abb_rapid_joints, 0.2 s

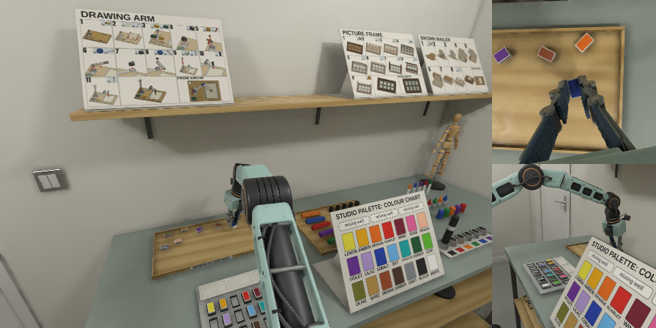R joints 9 58 -2 54 11 53 -31, 762 -95 68, 29 8 -95, 26 -97 0, 18. Torso joints 343. Base. Camera 8 105 666, 87 -30 -39, -33 -95 0
MoveAbsJ [9.3,57.5,-1.7,54.1,10.9,52.7,-30.6], vmax, fine, tool0;
g_MoveTo 17.8;
Set_torso [343.2];
Set_base [0.0,0.0,0.0];

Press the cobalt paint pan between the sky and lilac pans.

MoveAbsJ [7.8,47.6,-2.9,71.0,11.4,46.0,-29.5], vmax, fine, tool0;
g_MoveTo 8.4;
